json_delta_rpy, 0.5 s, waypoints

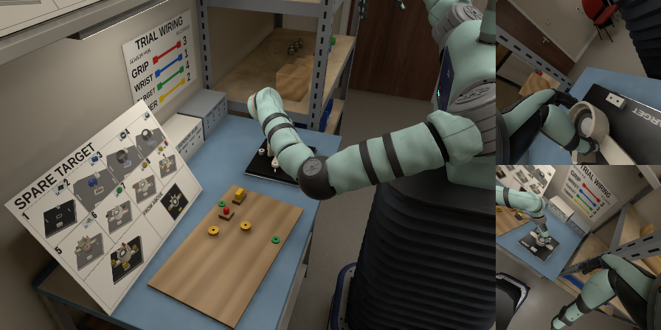R 266 -183 434, -34 7 -94, 92 -19 -34, 81, tips 13 -10 103, 18 89 104, 3 90 105. L 472 -25 77, 1 -2 -100, 24 97 -2, 63, tips 13 -4 105, 20 -79 106, 5 -79 105. Base. Camera 274 894 712, 26 -75 -61, -95 -32 0

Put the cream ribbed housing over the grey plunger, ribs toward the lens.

{"right": {"position": {"x": 0.1, "y": 0.0, "z": -0.1}, "rotation": {"roll": -0.1, "pitch": 0.0, "yaw": 0.0}, "thumb": {"thumb_x": 0.0, "thumb_y": 0.1, "thumb_z": 0.0}, "index": {"index_x": 0.0, "index_y": -0.1, "index_z": 0.0}, "middle": {"middle_x": 0.0, "middle_y": -0.1, "middle_z": 0.0}}, "left": {"position": {"x": 0.2, "y": 0.8, "z": -9.4}, "rotation": {"roll": -0.9, "pitch": 0.1, "yaw": 0.0}, "grip": 0.60, "thumb": {"thumb_x": 1.1, "thumb_y": -19.5, "thumb_z": -1.1}, "index": {"index_x": -0.7, "index_y": 9.3, "index_z": 0.7}, "middle": {"middle_x": 0.0, "middle_y": 9.3, "middle_z": -0.6}}}
